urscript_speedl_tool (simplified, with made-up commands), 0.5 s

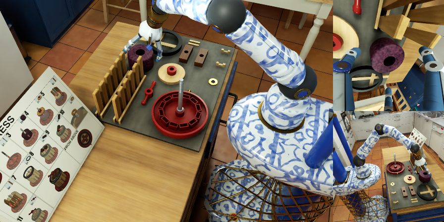R -93 816 963, -32 93 19, -78 -37 50, 142, tips 0 -76 148, 71 41 147, -71 41 146. Base. Camera 938, 0 79 62, 100 0 0

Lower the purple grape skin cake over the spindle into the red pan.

speedl(in_tool([0.000, 0.000, 0.000, 0.00, 0.00, 0.00]), a=5)
rq_move(9)
set_thumb([0.000, 0.019, 0.000])
set_index([0.000, 0.000, 0.000])
set_middle([0.000, 0.000, 0.000])
set_base([0.000, 0.000, 0.000])
